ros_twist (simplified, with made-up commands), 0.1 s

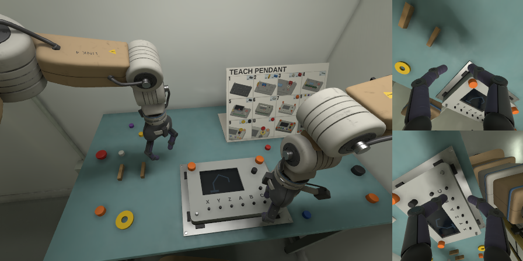R 287 -173 96, 0 1 -100, -95 30 0, 40, tips 0 -29 146, 0 28 147. L 436 137 108, 0 0 -100, 77 -63 0, 40, tips 0 28 146, 0 -28 147. Base. Camera 101 5 563, 69 5 -72, 7 -100 0

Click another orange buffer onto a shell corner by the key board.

right_twist: {linear: {x: 0.045, y: -0.220, z: -0.014}, angular: {x: -0.02, y: 0.00, z: -0.29}}
right_gripper: {position: 0.040}
right_thumb: {thumb_x: 0.000, thumb_y: 0.000, thumb_z: 0.000}
right_index: {index_x: 0.000, index_y: 0.000, index_z: 0.000}
left_twist: {linear: {x: 0.000, y: 0.000, z: 0.000}, angular: {x: 0.00, y: 0.00, z: 0.00}}
left_gripper: {position: 0.040}
left_thumb: {thumb_x: 0.000, thumb_y: 0.000, thumb_z: 0.000}
left_index: {index_x: 0.000, index_y: 0.000, index_z: 0.000}
cmd_vel: {linear: {x: 0.000, y: 0.000}, angular: {z: 0.00}}
